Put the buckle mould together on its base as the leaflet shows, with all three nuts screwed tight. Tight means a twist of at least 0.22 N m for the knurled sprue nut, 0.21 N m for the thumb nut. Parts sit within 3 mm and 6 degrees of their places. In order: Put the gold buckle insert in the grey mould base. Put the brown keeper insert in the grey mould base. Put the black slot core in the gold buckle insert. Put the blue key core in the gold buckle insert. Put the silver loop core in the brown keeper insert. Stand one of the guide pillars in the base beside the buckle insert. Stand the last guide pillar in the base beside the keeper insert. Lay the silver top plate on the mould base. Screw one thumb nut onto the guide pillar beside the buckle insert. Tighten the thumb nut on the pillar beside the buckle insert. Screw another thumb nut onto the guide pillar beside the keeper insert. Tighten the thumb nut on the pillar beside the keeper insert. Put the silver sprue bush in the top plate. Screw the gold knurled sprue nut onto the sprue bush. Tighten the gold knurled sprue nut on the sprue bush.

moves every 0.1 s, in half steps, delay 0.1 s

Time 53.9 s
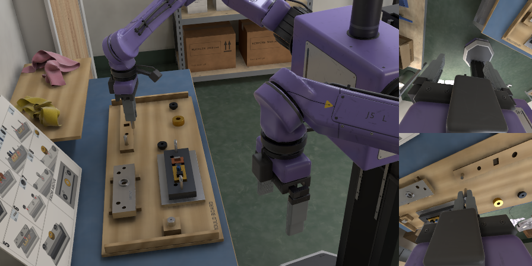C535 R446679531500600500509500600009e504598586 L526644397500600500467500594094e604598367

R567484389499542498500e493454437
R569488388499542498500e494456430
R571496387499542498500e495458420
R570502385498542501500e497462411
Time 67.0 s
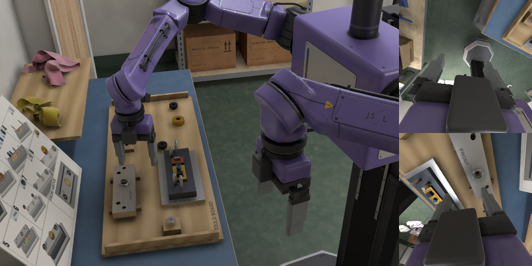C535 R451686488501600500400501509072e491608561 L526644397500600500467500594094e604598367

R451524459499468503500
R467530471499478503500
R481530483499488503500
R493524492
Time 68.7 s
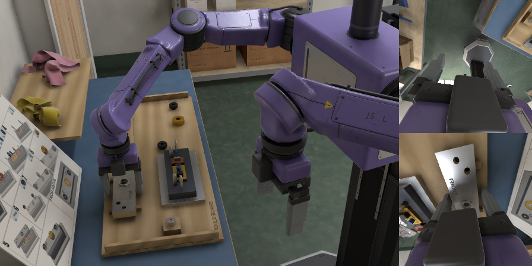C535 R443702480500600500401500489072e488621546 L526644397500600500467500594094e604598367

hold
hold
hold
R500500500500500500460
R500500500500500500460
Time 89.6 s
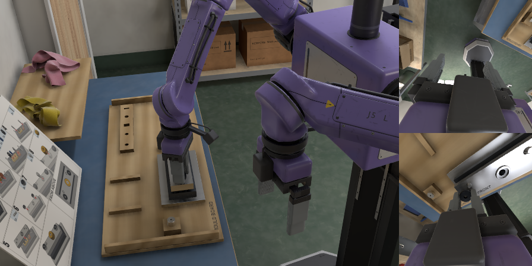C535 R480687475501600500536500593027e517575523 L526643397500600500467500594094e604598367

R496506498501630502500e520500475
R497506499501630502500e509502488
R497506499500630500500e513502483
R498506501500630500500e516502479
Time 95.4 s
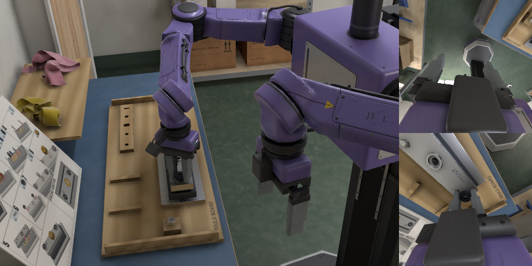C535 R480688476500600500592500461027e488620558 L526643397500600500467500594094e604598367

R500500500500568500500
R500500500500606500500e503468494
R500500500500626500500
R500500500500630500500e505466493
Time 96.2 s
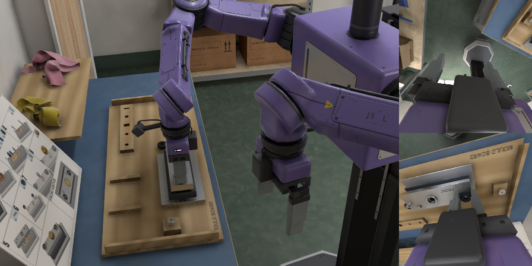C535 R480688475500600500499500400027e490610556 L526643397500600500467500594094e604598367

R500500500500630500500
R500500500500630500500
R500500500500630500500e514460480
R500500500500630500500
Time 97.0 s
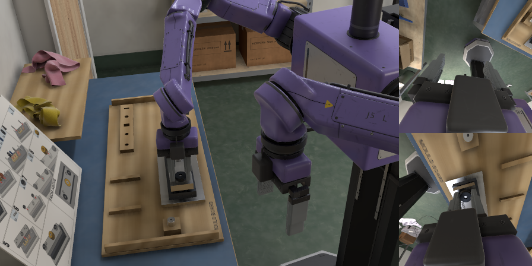C535 R480688475500600500400500509027e495595549 L526643397500600500467500594094e604598367

R500500500500630500500
R500500500500628500500e528458465
R500500500500628500500
R500500500500630500500
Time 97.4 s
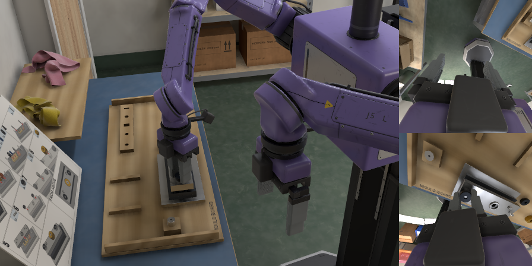C535 R480688475500600500440500580027e500587543 L526643397500600500467500594094e604598367

R500502500500630500500e536464458
R500500500500630500500
R500500500500628500500
R500500500500628500500e540474453
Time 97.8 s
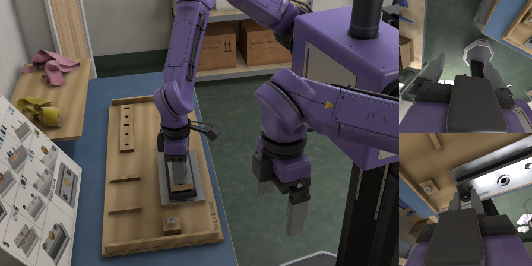C535 R479688475500600500518500598027e506580535 L526644397500600500467500594094e604598367

R500500500500628500500
R500500500500630500500
R500500500500630500500e543484451
R500500500501628502500
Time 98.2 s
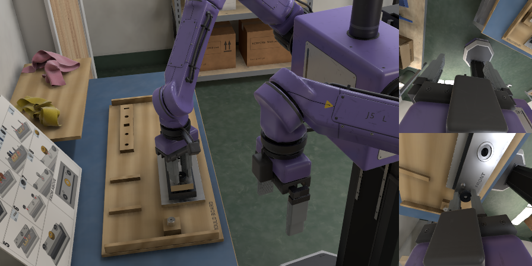C535 R480688476501600500584500554027e514576527 L526643397500600500467500594094e604598367

R500500500503628501500
R498500501503604501500e533496462
R498500501500560500500
R498500501500522500500
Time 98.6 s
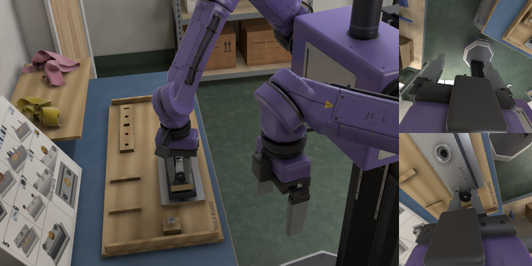C535 R480688476500600500598500478027e522574518 L526643397500600500467500594094e604598367

hold
hold
hold
R498500501500500500515
R498500501500500500511
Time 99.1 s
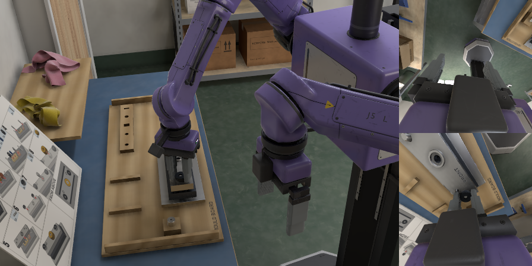C535 R480688476500600500595500468027e522574517 L526643397500600500467500594094e604598367

hold
hold
R502500499500474500500
R502500499500432500500
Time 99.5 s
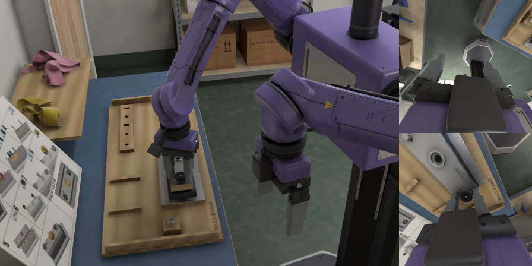C535 R479688476500600500595500468038e522574518 L526643397500600500467500594094e604598367

R502500499500396500500
R500498500500380500500
R500498500500376500500e457510549
R501498502500376500500
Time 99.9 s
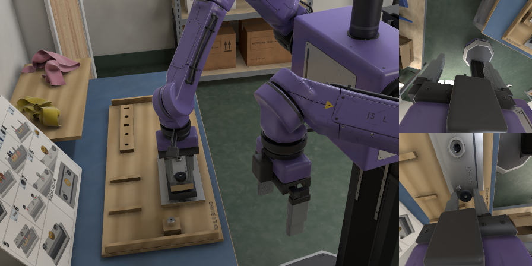C535 R480688475500600500598500522038e518574522 L526644397500600500467500594094e604598367

R500498500500376500500
R498500501500374500500e459524549
R498500501500374500500
R498500501500376500500
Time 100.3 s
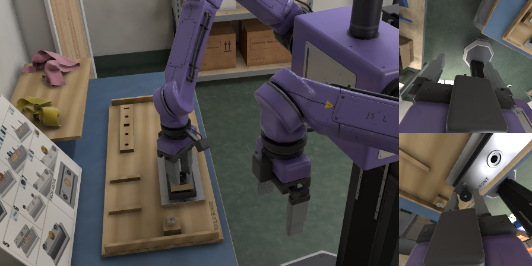C535 R480687475500600500552500585038e510577531 L526644397500600500467500594094e604598367

R500500500500376500500e460534547
R500500500500376500500
R500500500500376500500
R500500500500376500500e467542538
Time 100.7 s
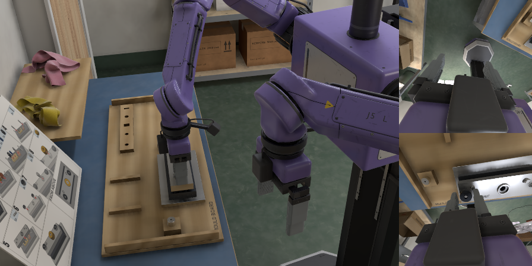C535 R479687475500600500475500597038e502584540 L526643397500600500467500594094e604598367

R500500500500374500500
R500500500500374500500
R500500500500376500500e476542530
R500500500500376500500
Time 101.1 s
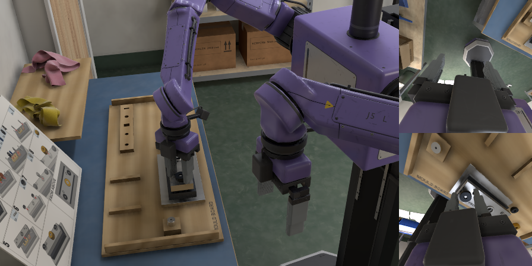C535 R479687475500600500413500549038e497591546 L526643397500600500467500594094e604598367

R500500500500376500500e478546526
R501500502500374500500
R501500502500374500500e483544522
R500500500500376500500
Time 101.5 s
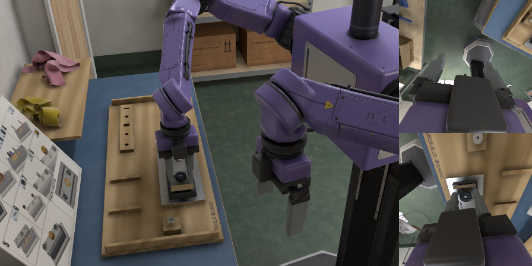C535 R480687475500600500404500472038e493599551 L526643397500600500467500594094e604598367

R500500500500376500500e487542517
R502500499500376500500
R500500500500374500500e490542515
R499500498498374501500
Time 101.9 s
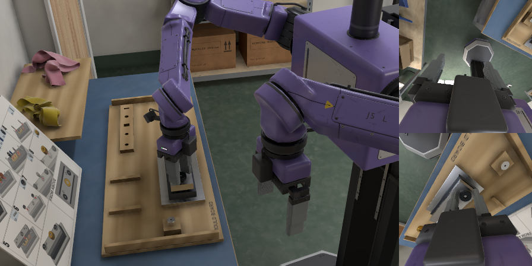C535 R480687475501600500453500412038e490606554 L526644397500600500467500594094e604598367

R498500501498374501500e492542514
R500500500500376500500
R500500500500376500500
R500500500500376500500e495538507
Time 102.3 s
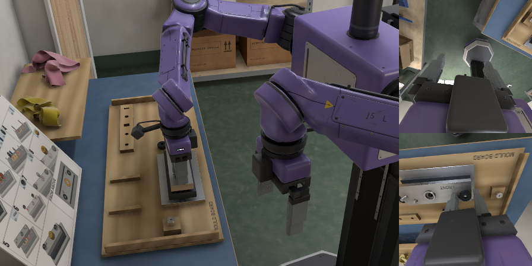C535 R480687475500600500531500405038e489614557 L526643397500600500467500594094e604598367

R500500500500374500500
R500502500500374500500
R500502500500398500500e498532504
R500502500500442500500
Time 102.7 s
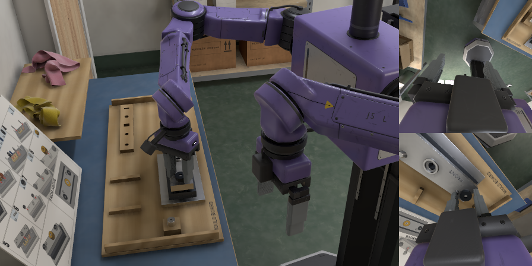C535 R479687475500600501590500456038e488620558 L526643397500600500467500594094e604598367

R501500502
R500500500498496501500
hold
R500500500
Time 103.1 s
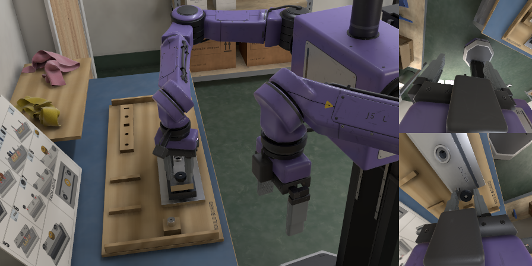C535 R479688475500600500598500481038e488623558 L526644397500600500467500594094e604598367

hold
R500500500500500500462
hold
hold
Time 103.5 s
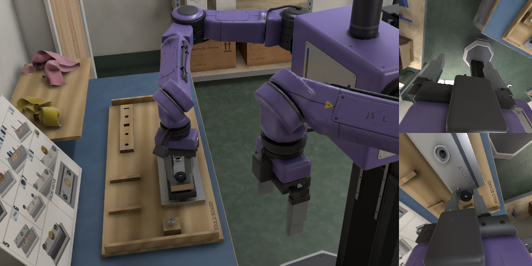C535 R480688475500600500598500481027e488623558 L526644397500600500467500594094e604598367

hold
R498500501500524500500
R500498500500568500500
R500498500500604500500
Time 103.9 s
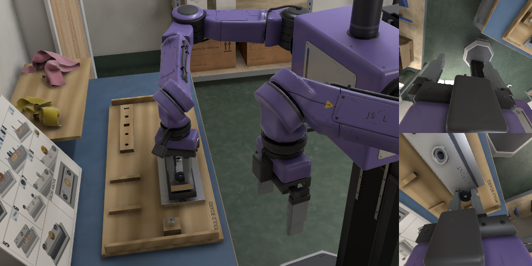C535 R480688475500600500596500473027e488622558 L526643397500600500467500594094e604598367

R501500502500620500500e503466494
R501500502500624500500
R501500502500626500500e504470491
R503500501500626500500
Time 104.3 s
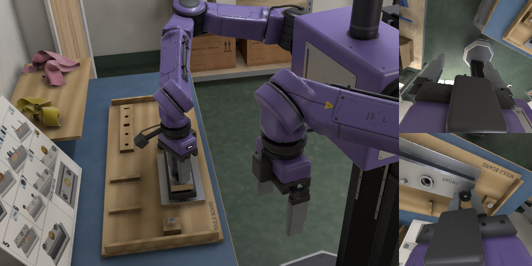C535 R480688475500600500551500414027e489616557 L526644397500600500467500594094e604598367

R503502501500626500500
R502502499500624500500e506466487
R502502499499624498500
R502500499499624498500
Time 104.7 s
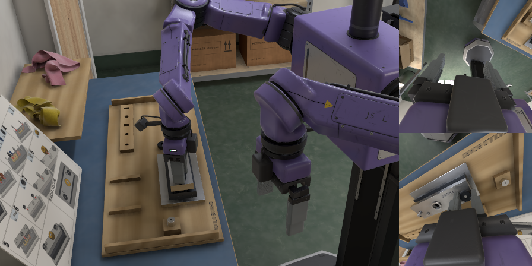C535 R480688475499600500474500403027e490609555 L526643397500600500467500594094e604598367

R502502499499626498500e510464485
R502502499500626500500
R502502499500626500500e512464481
R502500499500626500500
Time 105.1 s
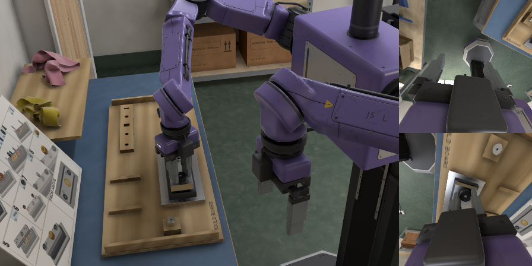C535 R480688475500600500413500451027e492602553 L526643397500600500467500594094e604598367

R502500499500626500500e516462477
R502500499500624500500
R501500497500624500500
R501500497500624500500e523458468
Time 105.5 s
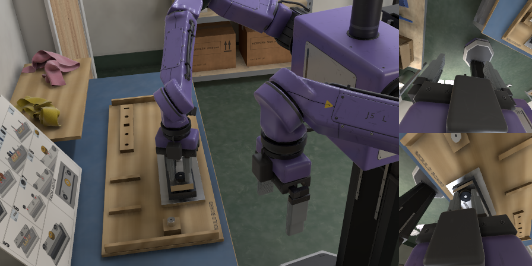C535 R480688475500600500404500529027e495595549 L526643397500600500467500594094e604598367

R501500497500626500500
R501500497500626500500e527462468
R501500497500626500500
R502500499500624500500
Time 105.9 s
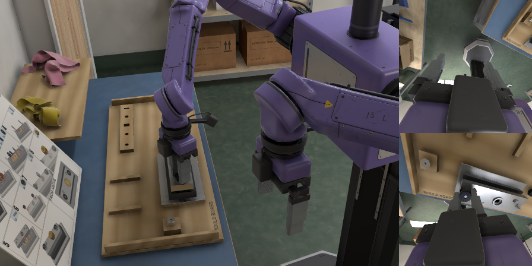C535 R480688475500600500454500589027e500587543 L526644397500600500467500594094e604598367

R502500499500624500500e534464459
R502500499500624500500
R502500499500626500500
R502500499500626500500e540472453
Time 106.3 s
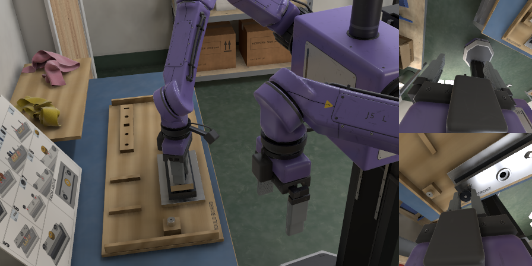C535 R480688475500600500531500595027e506580536 L526643397500600500467500594094e604598367

R500500500500624500500
R500500500500624500500
R500500500501624502500e542484452
R500500500503624501500
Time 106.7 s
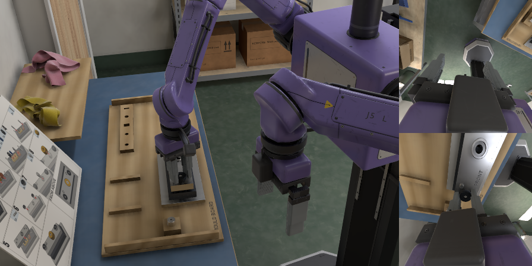C535 R480688475500600499590500543027e513576527 L526643397500600500467500594094e604598367

R500500500502624499500
R500500500500602500500
R503500501500560500500
hold
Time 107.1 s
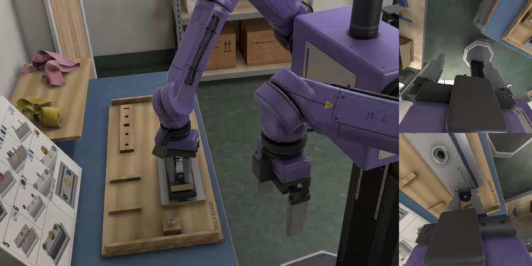C535 R480688475500600500596500473027e521574519 L526644397500600500467500594094e604598367

hold
hold
R503500501500498500515
R503500501500498500511
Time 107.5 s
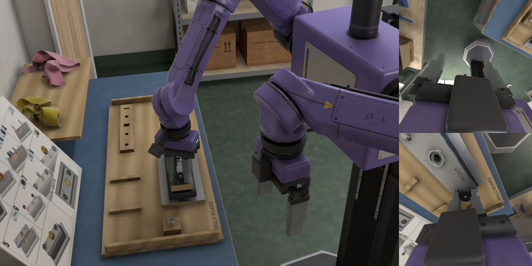C535 R480688475500600500595500469028e522574518 L526644397500600500467500594094e604598367

hold
hold
R498500501500492500500
R500500500500456500500
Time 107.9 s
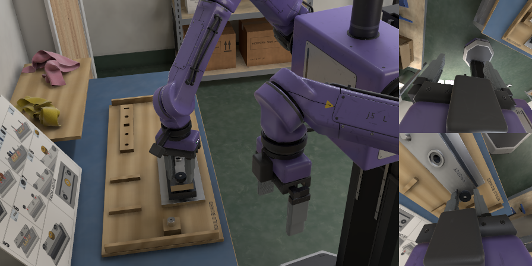C535 R480688475500600500595500469038e522574518 L526643397500600500467500594094e604598367

R500498500500414500500e471504533
R500498500500388500500
R498498501500380500500e458512548
R499498503500378500500
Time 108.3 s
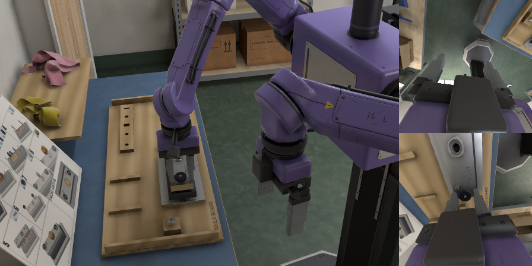C535 R480688475500600500598500522038e518574522 L526644397500600500467500594094e604598367

R500498500500378500500e458518550
R501498502500378500500
R500500500500378500500
R500500500500378500500e460528547
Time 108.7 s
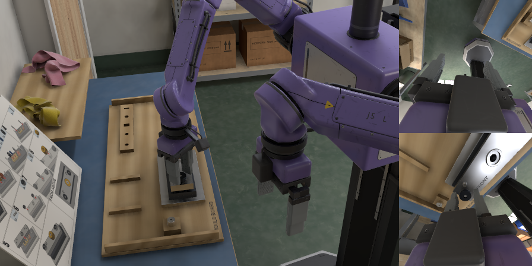C535 R480687476500600500554500584038e510577531 L526643397500600500467500594094e604598367

R500500500500378500500
R500500500500378500500
R500500500500378500500e464538542
R500500500500378500500
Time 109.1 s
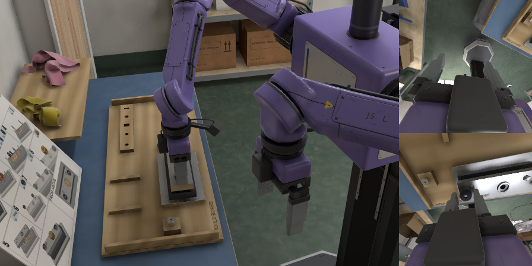C535 R480687475500600500478500598038e503583539 L526643397500600500467500594094e604598367

R500500500500378500500
R500500500500378500500e472542535
R500498500500378500500
R498498501500378500500
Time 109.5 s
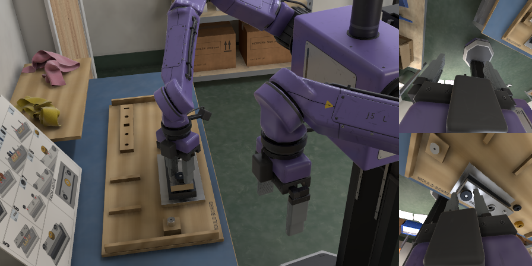C535 R480687475500600500416500554038e497590546 L526643397500600500467500594094e604598367

R498500501500378500500e478544526
R500500500500378500500
R500500500500378500500e482546524
R500498500500378500500
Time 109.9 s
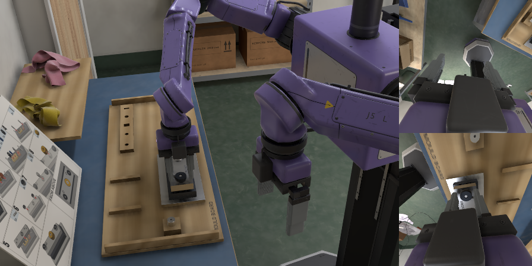C535 R480687475500600500402500478038e493598551 L526643397500600500467500594094e604598367

R501500502500378500500
R500500500500376500500e488540516
R500500500500376500500
R500500500500378500500
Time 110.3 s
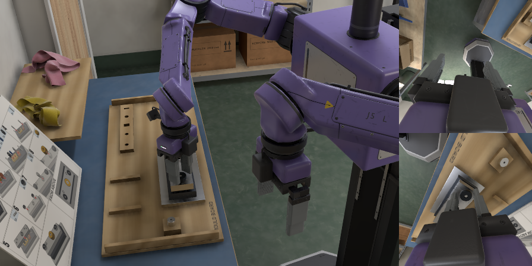C535 R480687475500600500447500415038e491605554 L526644397500600500467500594094e604598367

R500498500500378500500e492538514
R500500500500378500500
R500500500500378500500
R498502501500378500500e494538510
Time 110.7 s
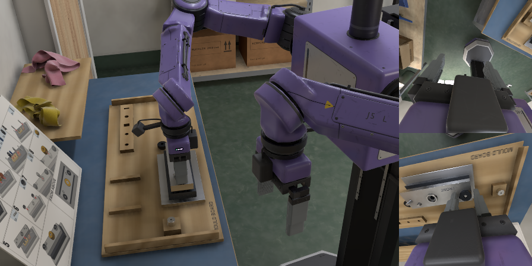C535 R480687475500600500522500402038e489612556 L526643397500600500467500594094e604598367

R498500501498378501500
R501502502500378500500
R501500502500384500500e498532508
R500500500500420500500
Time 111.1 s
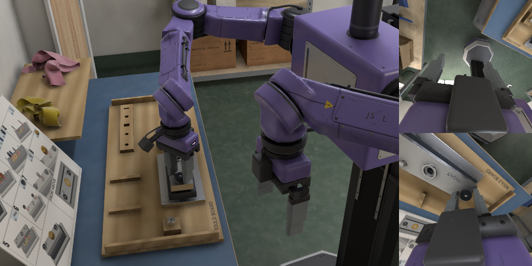C535 R480687476500600500584500446038e488618558 L526643397500600500467500594094e604598367

R500500500
R500500500500490500500
hold
hold
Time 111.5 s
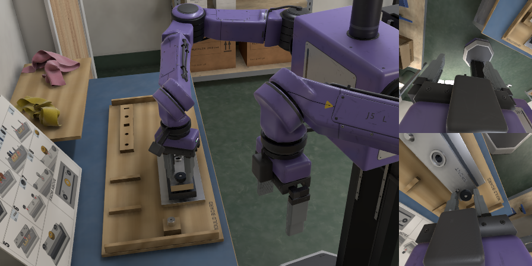C535 R480687476500600500595500469038e488622558 L526643397500600500467500594094e604598367

hold
hold
R500500500500500500462
hold
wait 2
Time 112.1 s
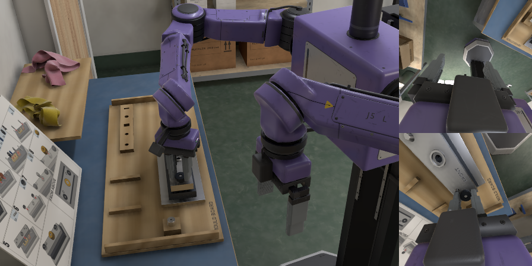C535 R480687476500600500595500469027e488621558 L526643397500600500467500594094e604598367

R500500500500526500500
R499500498500568500500e501484497
R501500497500606500500
R501500497500622500500
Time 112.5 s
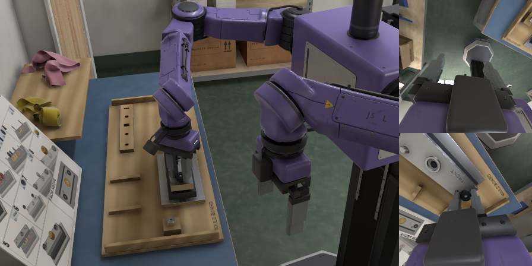C535 R480687476500600500584500446027e488620558 L526643397500600500467500594094e604598367

R499500498500628500500e504466491
R498500497500628500500
R498500497500628500500e506468490
R499500498500628500500
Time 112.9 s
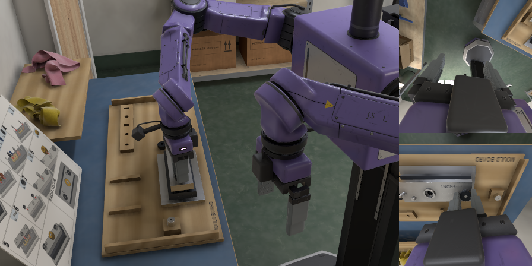C535 R480687476500600500519500402027e489614557 L526643397500600500467500594094e604598367

R499500498500628500500e507464489
R499500498501628502500
R499500498501628502500e510462485
R499500498500628500500
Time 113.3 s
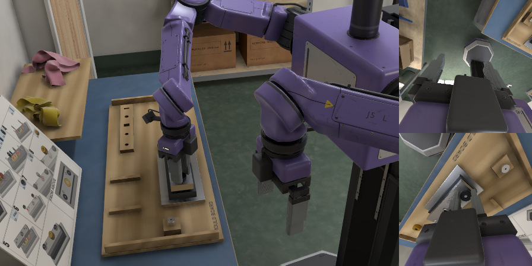C535 R480687475500600500442500419027e490607555 L526643397500600500467500594094e604598367

R499502498500628500500
R499502498500628500500e516458479
R499502498500628500500
R499502498500628500500e517462478
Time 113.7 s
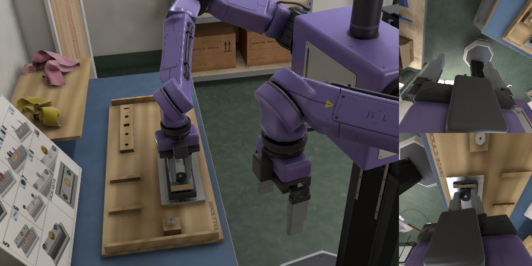C535 R480687475500600500401500487027e493599551 L526643397500600500467500594094e604598367

R500502500500628500500
R502502499500628500500e522460471
R502502499500628500500
R502502499500628500500
